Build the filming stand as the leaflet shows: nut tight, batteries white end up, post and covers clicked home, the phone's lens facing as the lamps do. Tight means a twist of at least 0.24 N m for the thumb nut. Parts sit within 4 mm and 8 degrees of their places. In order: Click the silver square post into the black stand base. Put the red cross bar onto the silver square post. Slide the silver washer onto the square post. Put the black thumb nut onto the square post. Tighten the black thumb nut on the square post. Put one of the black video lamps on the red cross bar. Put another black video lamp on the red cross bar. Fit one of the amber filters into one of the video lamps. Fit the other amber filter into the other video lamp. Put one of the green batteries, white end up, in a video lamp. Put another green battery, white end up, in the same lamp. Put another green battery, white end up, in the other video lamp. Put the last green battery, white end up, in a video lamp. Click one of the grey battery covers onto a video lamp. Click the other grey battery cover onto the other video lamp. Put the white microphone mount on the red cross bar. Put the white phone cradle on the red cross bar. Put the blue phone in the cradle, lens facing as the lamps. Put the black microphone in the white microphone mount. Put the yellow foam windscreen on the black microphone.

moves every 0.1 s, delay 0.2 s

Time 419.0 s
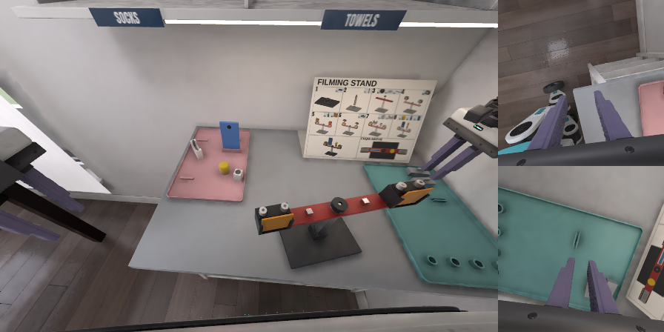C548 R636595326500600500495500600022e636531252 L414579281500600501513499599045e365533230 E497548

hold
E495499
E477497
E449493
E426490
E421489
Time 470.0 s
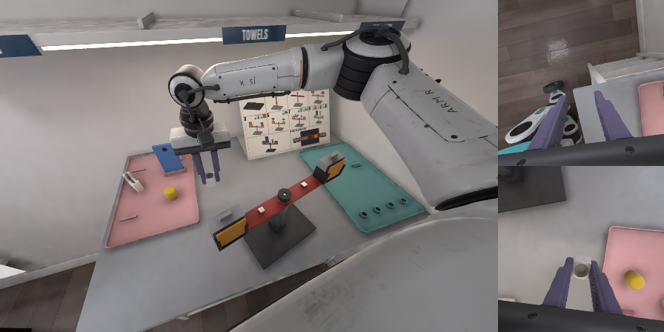C545 R476595330498600500404498473028e549519324 L401580244500600501474499597045e375534178 E475545

R535483495499495499500
R533481496499495499500e531490495
R531480497500495499500
R531479496500495499500
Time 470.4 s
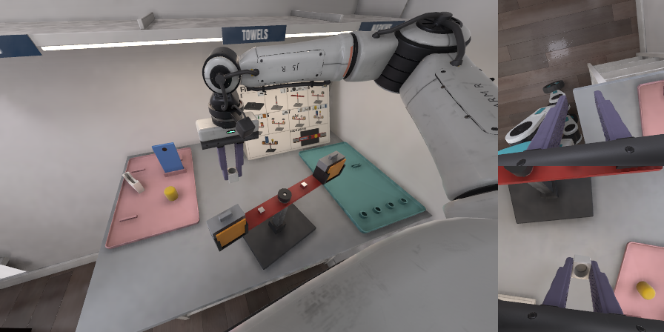C545 R492588328498600500406498465028e566516324 L401580244500600501474499597045e375535177 E475545

R531479495500495499500
R531478494499495499500
R531479493499495499500
R530483492500495499500
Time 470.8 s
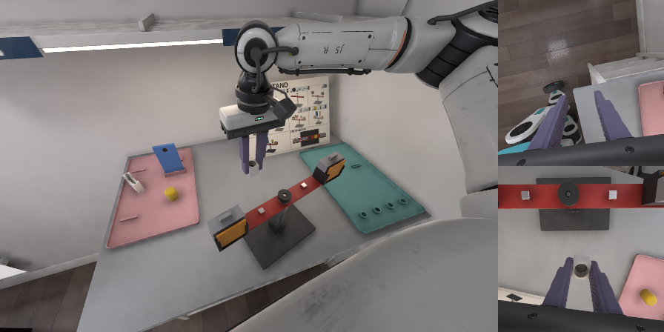C545 R506579327499600500409499458028e580514320 L401581244500600501474499597045e375535177 E475545

R529487491500496500500
R528492491499496500500
R528496491499496499500
R531500491500497499500
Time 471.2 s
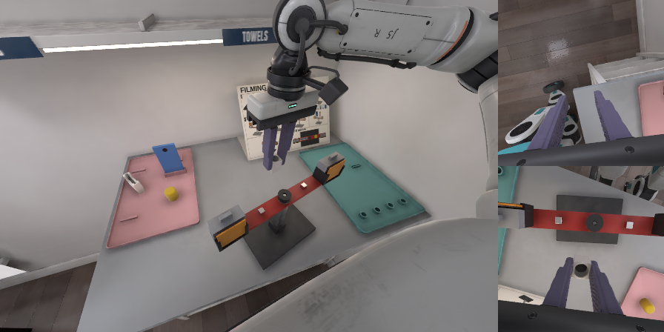C545 R519572323498600500412499452028e593514315 L401581244500600501474499597045e375535177 E475545

R532502490500497499500e529509482
R528503490500497499500
R521504490500498499500
R512508490
